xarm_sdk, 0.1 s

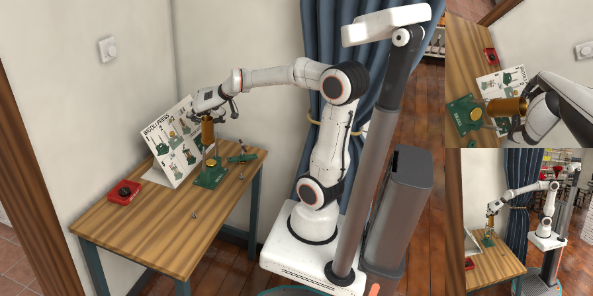R 572 -217 1169, 17 -47 -87, 93 36 0, 27, tips 24 35 155, 23 101 157, 9 64 89, -15 61 79, -31 60 72. Base. Camera -30 911 1889, 36 -75 -55, -90 -43 0
arm.set_servo_cartesian([572.1, -216.9, 1168.9, -179.7, 30.0, 111.0])
arm.set_gripper_position(165)
arm.move_thumb(24.3, 34.6, 154.8)
arm.move_index(23.1, 101.0, 157.5)
arm.move_middle(9.0, 63.8, 88.5)
arm.move_ring(-14.6, 61.0, 79.5)
arm.move_little(-31.2, 59.6, 72.2)
base.move(0.0, 0.0, 0.0)

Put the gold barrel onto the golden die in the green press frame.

arm.set_servo_cartesian([578.3, -239.7, 1151.3, -180.3, 30.0, 115.7])
arm.set_gripper_position(73)
arm.move_thumb(25.1, 54.4, 147.5)
arm.move_index(26.1, 80.9, 149.4)
arm.move_middle(9.0, 63.9, 88.5)
arm.move_ring(-15.0, 61.4, 78.9)
arm.move_little(-30.4, 59.1, 72.3)
